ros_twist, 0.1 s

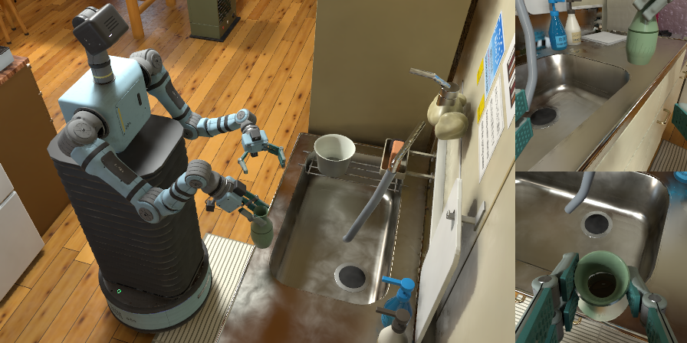R 595 -214 1021, 65 22 -73, 33 -95 1, 40. L 530 41 952, 57 -81 -17, -82 -58 0, 120. Camera 880 -1049 2054, -23 68 -70, 95 31 -2

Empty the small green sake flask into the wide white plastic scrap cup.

right_twist: {linear: {x: -0.032, y: 0.240, z: -0.012}, angular: {x: 0.00, y: 0.00, z: 0.49}}
right_gripper: {position: 0.001}
left_twist: {linear: {x: 0.000, y: 0.000, z: 0.000}, angular: {x: 0.00, y: 0.00, z: 0.00}}
left_gripper: {position: 0.120}
